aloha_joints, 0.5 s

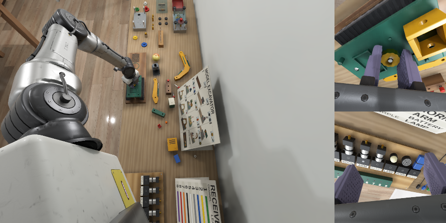R joints -57 2 0 142 0 -86 1, 60 -240 210, -1 -1 -100, 2 -100 1, 94. L joints 32 75 -95 78 86 -27 -62, 252 603 100, 0 0 -100, 93 37 0, 27. Torso joints 614. Base. Head 61 69. Camera 188 49 937, 18 31 -93, 87 -49 0
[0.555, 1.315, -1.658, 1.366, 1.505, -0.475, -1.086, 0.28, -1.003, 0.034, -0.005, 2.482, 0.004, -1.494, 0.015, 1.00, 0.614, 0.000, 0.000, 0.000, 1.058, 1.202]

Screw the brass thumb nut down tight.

[0.546, 1.315, -1.646, 1.366, 1.502, -0.478, -1.025, 0.18, -1.003, 0.034, -0.005, 2.482, 0.005, -1.494, 0.015, 1.00, 0.614, 0.000, 0.000, 0.000, 1.055, 1.201]
